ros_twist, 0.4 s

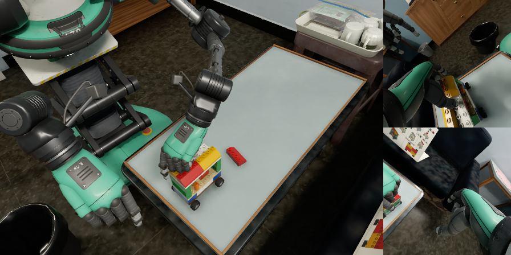R 577 -141 262, 0 0 -100, 99 17 0, 53, tips 15 0 124, 15 93 125, 6 44 74, -10 40 66, -21 39 60. L 519 30 151, 1 -3 -100, -4 100 -3, 53, tips 15 0 124, 15 -94 125, 7 -43 74, -10 -40 65, -21 -39 58. Camera 837 -145 699, -54 38 -76, 65 76 -8

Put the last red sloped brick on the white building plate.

right_twist: {linear: {x: 0.000, y: 0.000, z: 0.000}, angular: {x: 0.00, y: 0.00, z: 0.00}}
right_gripper: {position: 0.053}
right_thumb: {thumb_x: 0.000, thumb_y: 0.000, thumb_z: 0.000}
right_index: {index_x: 0.000, index_y: 0.000, index_z: 0.000}
right_middle: {middle_x: 0.000, middle_y: 0.000, middle_z: 0.000}
right_ring: {ring_x: 0.000, ring_y: 0.000, ring_z: 0.000}
right_little: {little_x: 0.000, little_y: 0.000, little_z: 0.000}
left_twist: {linear: {x: 0.003, y: -0.003, z: 0.045}, angular: {x: 0.00, y: 0.00, z: 0.00}}
left_gripper: {position: 0.053}
left_thumb: {thumb_x: 0.000, thumb_y: 0.000, thumb_z: 0.000}
left_index: {index_x: 0.000, index_y: 0.000, index_z: 0.000}
left_middle: {middle_x: 0.000, middle_y: 0.000, middle_z: 0.000}
left_ring: {ring_x: 0.000, ring_y: 0.000, ring_z: 0.000}
left_little: {little_x: 0.000, little_y: 0.000, little_z: 0.000}
